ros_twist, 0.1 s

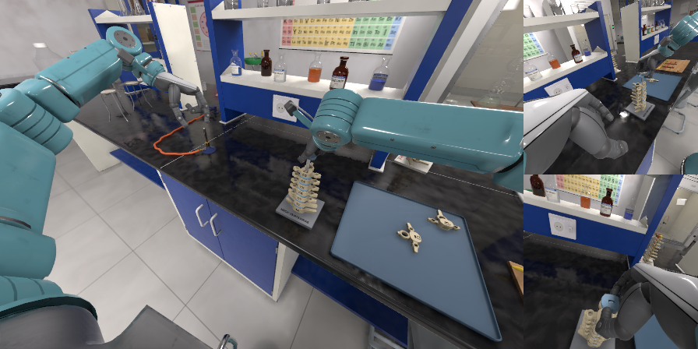R 566 76 245, 18 40 -90, 89 -45 -2, 15, tips 17 25 107, 17 66 108, 6 44 66. L 501 403 324, -27 -39 -88, -82 57 0, 29, tips 15 -17 125, 15 -77 126, 6 -43 74. Base. Head 23 40. Camera 129 34 527, 71 30 -64, 40 -92 0

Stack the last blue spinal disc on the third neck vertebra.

right_twist: {linear: {x: 0.002, y: 0.001, z: -0.103}, angular: {x: 0.00, y: 0.00, z: 0.00}}
right_gripper: {position: 0.012}
right_thumb: {thumb_x: 0.000, thumb_y: 0.000, thumb_z: 0.000}
right_index: {index_x: 0.000, index_y: 0.000, index_z: 0.000}
right_middle: {middle_x: 0.000, middle_y: 0.000, middle_z: 0.000}
left_twist: {linear: {x: 0.000, y: 0.000, z: 0.000}, angular: {x: 0.00, y: 0.00, z: 0.00}}
left_gripper: {position: 0.029}
left_thumb: {thumb_x: 0.000, thumb_y: 0.000, thumb_z: 0.000}
left_index: {index_x: 0.000, index_y: 0.000, index_z: 0.000}
left_middle: {middle_x: 0.000, middle_y: 0.000, middle_z: 0.000}
cmd_vel: {linear: {x: 0.000, y: 0.000}, angular: {z: 0.00}}
head: {pan: 0.00, tilt: 0.00}
